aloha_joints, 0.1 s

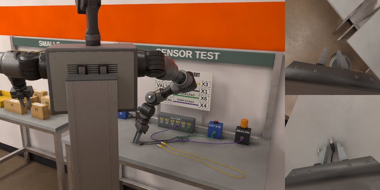R joints 60 43 -105 100 -43 -11 41, 401 -211 16, -5 36 -93, 99 12 0, 28. L joints 106 75 -116 131 -64 -17 -39, 426 419 260, 34 -6 -94, -1 -100 6, 28. Torso joints 920. Base. Camera -1068 -71 760, 95 -12 -29, -12 -99 1
[1.851, 1.316, -2.026, 2.283, -1.124, -0.305, -0.675, 0.25, 1.055, 0.744, -1.824, 1.743, -0.753, -0.195, 0.709, 0.26, 0.920, 0.000, 0.000, 0.000]

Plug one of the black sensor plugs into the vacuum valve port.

[1.850, 1.315, -2.026, 2.281, -1.123, -0.304, -0.675, 0.25, 1.049, 0.740, -1.824, 1.734, -0.746, -0.197, 0.703, 0.26, 0.920, 0.000, 0.000, 0.000]
